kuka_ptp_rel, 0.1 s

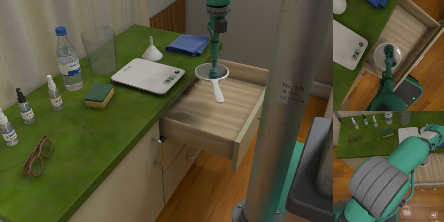R joints -49 29 24 73 -17 63 -10, 461 462 184, 0 0 -100, 67 -74 0, 0. Torso joints 310. Camera -424 122 757, 68 41 -61, 49 -87 -4

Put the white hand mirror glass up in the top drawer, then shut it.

PTP_REL {A1 -0.02, A2 0.21, A3 0.16, A4 -0.05, A5 0.11, A6 -0.40, A7 -0.12}
